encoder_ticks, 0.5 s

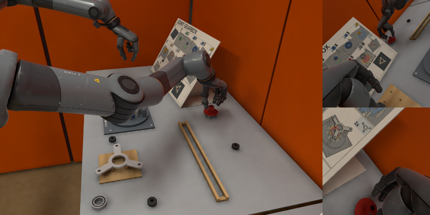R joints 62 15 -51 45 34 -54 39, 780 -69 56, 0 0 -100, 100 8 0, 36, tips 17 20 124, 26 73 125, 6 73 124, -13 40 67. L joints 63 86 -69 109 95 -41 -3, 601 278 164, 0 0 -100, -78 62 0, 9, tips 17 -28 124, 25 -64 125, 6 -44 75, -13 -40 67. Torso joints 644. Base. Camera 170 -708 559, 44 73 -52, 86 -51 0
2755,2220,1472,2565,2436,1436,2493,36,17,20,124,26,73,125,6,73,124,-13,40,67,2765,3030,1263,3288,3132,1577,2018,9,17,-28,124,25,-64,125,6,-44,75,-13,-40,67,644,0,0,2048

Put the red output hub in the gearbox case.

2750,2209,1467,2542,2431,1455,2497,37,17,20,124,26,73,125,6,73,124,-13,40,67,2765,3030,1263,3288,3132,1577,2018,9,17,-28,124,25,-64,125,6,-44,75,-13,-40,67,644,0,0,2048
